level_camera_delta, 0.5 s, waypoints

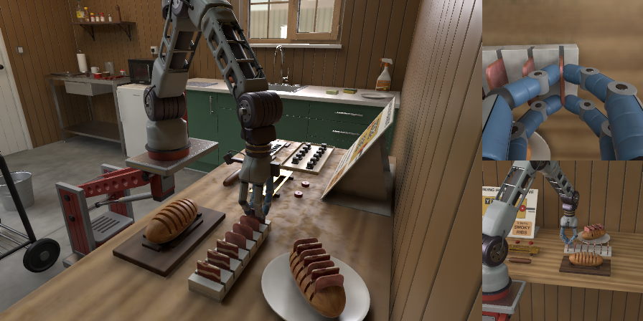R 40 386 631, 0 100 0, 45 0 89, 0, tips 18 -8 146, 18 7 146, -18 7 146, -18 -8 146. Camera 446, 0 37 93, 100 -1 0

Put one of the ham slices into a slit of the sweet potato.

R500483500t500510495i500485493m500484492r500516492
